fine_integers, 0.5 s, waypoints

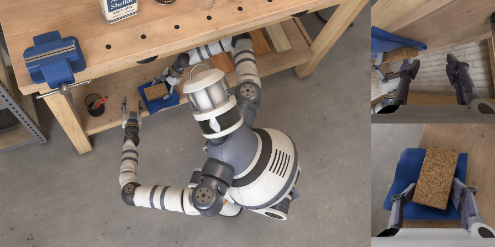R 520 -266 30, 31 40 -86, 86 -50 8, 78. L 603 -125 83, 41 -84 -36, 91 37 18, 60. Camera 210 491 1664, 7 -37 -93, -92 -39 8
52017,-26637,3023,-24640,-14540,-7217,7764,60335,-12458,8343,12169,15744,-6026,5996

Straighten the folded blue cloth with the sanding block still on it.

51948,-26608,2808,-24614,-14576,-7150,7837,53888,-8831,5582,14831,12103,-659,5998
